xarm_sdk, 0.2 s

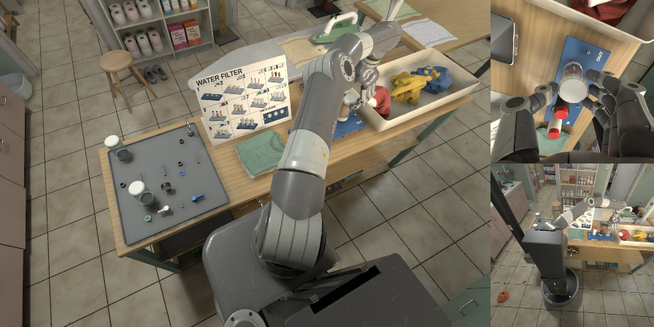R 480 -625 160, 0 0 -100, -96 -26 0, 54, tips 0 -38 176, 30 32 177, 0 40 178, -30 31 177. Base. Head -26 60. Camera 0 127 895, 45 -22 -87, -44 -90 0
arm.set_servo_cartesian([480.0, -624.7, 159.6, -179.9, -0.1, -74.8])
arm.set_gripper_position(300)
arm.move_thumb(0.0, -37.5, 175.7)
arm.move_index(30.3, 31.7, 177.1)
arm.move_middle(0.0, 39.6, 178.3)
arm.move_ring(-30.3, 31.3, 177.2)
base.move(0.0, 0.0, 0.0)
head.move(-26.0, 59.9)

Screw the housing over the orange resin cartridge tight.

arm.set_servo_cartesian([479.2, -624.5, 159.4, -179.9, -0.1, -100.3])
arm.set_gripper_position(215)
arm.move_thumb(0.0, -31.4, 174.8)
arm.move_index(30.3, 31.4, 176.7)
arm.move_middle(0.0, 31.8, 177.2)
arm.move_ring(-30.3, 30.3, 177.2)
